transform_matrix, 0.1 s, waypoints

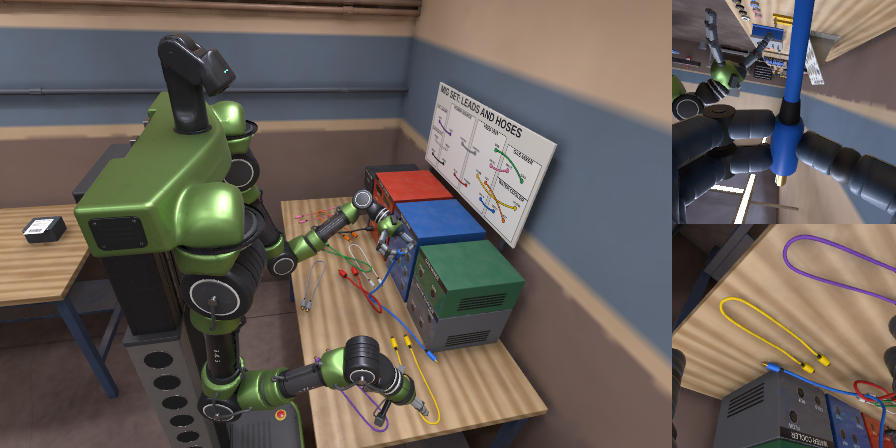R 432 -266 222, 24 30 -93, -78 62 0, 126, tips 0 -75 145, 12 74 147, -12 74 147. L 551 88 365, -4 -95 -30, 100 -2 -8, 11, tips 0 15 127, 12 -13 130, -12 -13 130. Base. Camera 156 -703 1061, 19 80 -56, 98 -20 4
right matrix: -0.576 -0.783 0.235 0.432 -0.724 0.622 0.297 -0.266 -0.379 0.001 -0.925 0.222; gripper: 0.126; thumb: 0.000 -0.075 0.145; index: 0.012 0.074 0.147; middle: -0.012 0.074 0.147
left matrix: -0.076 0.996 -0.040 0.551 0.306 -0.015 -0.952 0.088 -0.949 -0.084 -0.304 0.365; gripper: 0.011; thumb: 0.000 0.015 0.127; index: 0.012 -0.013 0.130; middle: -0.012 -0.013 0.130
base: 0.000 0.000 0.000

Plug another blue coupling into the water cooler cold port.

right matrix: -0.581 -0.780 0.232 0.433 -0.723 0.625 0.293 -0.266 -0.374 0.003 -0.927 0.222; thumb: 0.000 -0.075 0.146
left matrix: -0.075 0.997 0.000 0.556 0.225 0.017 -0.974 0.109 -0.972 -0.073 -0.225 0.437; gripper: 0.000; thumb: 0.000 0.001 0.119; index: 0.012 -0.002 0.124; middle: -0.012 -0.002 0.124
